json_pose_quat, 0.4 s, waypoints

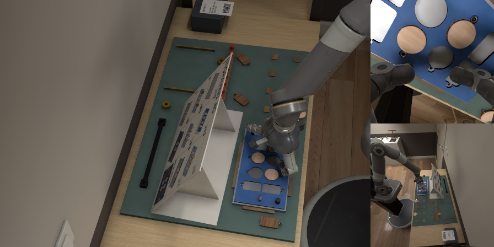R 365 246 59, 4 -6 -100, 76 -64 7, 42, tips 0 -34 157, 30 125 157, 0 32 160, -30 125 156. Base. Camera 86 1221 1487, 32 -53 -78, -88 -47 -4
{"arm": {"position": [0.365, 0.246, 0.059], "rotation": [0.036, 0.906, 0.421, 0.007], "gripper": 0.042, "thumb": [0.000, -0.034, 0.157], "index": [0.030, 0.125, 0.157], "middle": [0.000, 0.032, 0.160], "ring": [-0.030, 0.125, 0.156]}, "base": [0.000, 0.000, 0.000]}

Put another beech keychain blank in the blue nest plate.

{"arm": {"position": [0.374, 0.103, 0.055], "rotation": [0.020, 0.872, 0.489, 0.007], "gripper": 0.043, "thumb": [0.000, -0.035, 0.158], "ring": [-0.030, 0.125, 0.157]}}
